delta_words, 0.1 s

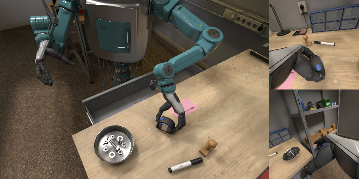R -275 425 471, 70 62 -36, -46 1 -89, 96, tips 15 -12 123, 21 106 124, 4 106 125. L 148 593 348, -32 86 -39, -85 -8 52, 64, tips 15 -6 124, 21 -85 125, 4 -86 125. Camera 784, 2 74 67, 100 -2 0

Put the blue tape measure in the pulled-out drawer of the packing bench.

R right 0 L left 1 up 18 away 1 tipaway 0 close 15t502463493i499525496m500514497
